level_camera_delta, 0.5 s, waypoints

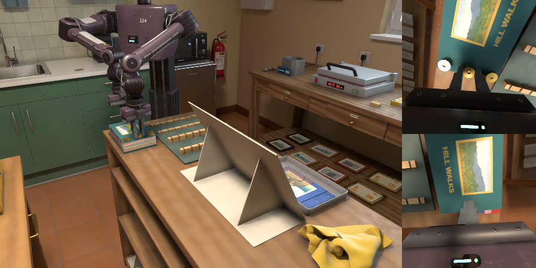R -350 535 1272, 9 99 -14, -86 0 -51, 0. L -259 533 1118, 0 100 0, 74 0 67, 24. Base. Camera 603, 0 43 90, 100 0 0

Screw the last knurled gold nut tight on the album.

R500500500 L500501500500635500496 B500500500
